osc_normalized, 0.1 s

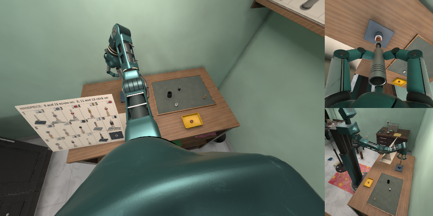R 670 23 1019, 0 0 -100, -20 -98 0, 23, tips 0 -21 136, 16 9 135, -17 10 136. Base. Camera 98 -25 1493, 48 -19 -86, -36 -93 0

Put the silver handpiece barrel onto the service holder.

[0.002, 0.001, -0.060, 0.005, 0.011, -0.001, 0.90, 0.000, 0.000, 0.000, 0.000, 0.000, 0.000, 0.000, 0.000, 0.000, 0.000, 0.000, 0.000]
